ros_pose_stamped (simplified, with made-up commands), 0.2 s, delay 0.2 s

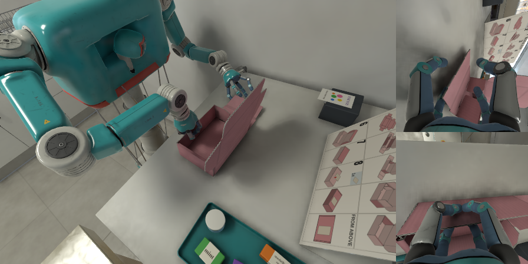R 379 -24 51, 4 21 -98, 70 69 18, 3, tips 0 -8 119, 9 0 120, 0 8 119, -7 0 119. L 435 284 41, 83 -33 -45, 56 53 64, 73, tips 0 43 123, 43 0 123, 0 -43 123, -43 0 123. Base. Camera 720 -349 605, -45 47 -76, 80 59 -11
right_pose: {position: {x: 0.3790, y: -0.0237, z: 0.0512}, orientation: {x: -0.379, y: -0.919, z: -0.105, w: 0.022}}
right_gripper: {position: 0.0025}
right_thumb: {thumb_x: 0.0000, thumb_y: -0.0082, thumb_z: 0.1189}
right_index: {index_x: 0.0088, index_y: 0.0000, index_z: 0.1196}
right_middle: {middle_x: 0.0000, middle_y: 0.0078, middle_z: 0.1191}
right_ring: {ring_x: -0.0073, ring_y: 0.0000, ring_z: 0.1190}
left_pose: {position: {x: 0.4346, y: 0.2839, z: 0.0415}, orientation: {x: 0.474, y: 0.709, z: 0.110, w: 0.511}}
left_gripper: {position: 0.0728}
left_thumb: {thumb_x: 0.0000, thumb_y: 0.0429, thumb_z: 0.1233}
left_index: {index_x: 0.0426, index_y: 0.0000, index_z: 0.1233}
left_middle: {middle_x: 0.0000, middle_y: -0.0433, middle_z: 0.1234}
left_ring: {ring_x: -0.0428, ring_y: 0.0000, ring_z: 0.1232}
base: {forward: 0.0000, left: 0.0000, turn_left: 0.000}

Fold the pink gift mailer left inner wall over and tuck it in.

right_pose: {position: {x: 0.3777, y: -0.0230, z: 0.0447}, orientation: {x: -0.379, y: -0.919, z: -0.104, w: 0.022}}
right_gripper: {position: 0.0000}
right_thumb: {thumb_x: 0.0000, thumb_y: 0.0045, thumb_z: 0.1100}
right_index: {index_x: -0.0151, index_y: 0.0000, index_z: 0.1015}
right_middle: {middle_x: 0.0000, middle_y: -0.0152, middle_z: 0.1002}
right_ring: {ring_x: 0.0147, ring_y: 0.0000, ring_z: 0.1018}
left_pose: {position: {x: 0.4347, y: 0.2839, z: 0.0416}, orientation: {x: 0.474, y: 0.709, z: 0.110, w: 0.511}}
left_gripper: {position: 0.0725}
left_thumb: {thumb_x: 0.0000, thumb_y: 0.0430, thumb_z: 0.1233}
left_index: {index_x: 0.0428, index_y: 0.0000, index_z: 0.1233}
left_middle: {middle_x: 0.0000, middle_y: -0.0430, middle_z: 0.1234}
left_ring: {ring_x: -0.0424, ring_y: 0.0000, ring_z: 0.1232}
